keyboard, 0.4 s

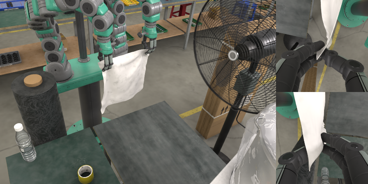R -127 637 958, 0 100 0, 65 0 -76, 0, tips 0 -5 146, 12 4 147, -12 4 148. L 90 637 1143, 0 100 1, -65 -1 76, 0, tips 0 2 145, 12 -4 147, -12 -5 147. Camera 989, 4 63 77, 100 -6 0

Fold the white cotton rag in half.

R> d1 f27 s3 k2 L> d4 f27 s4
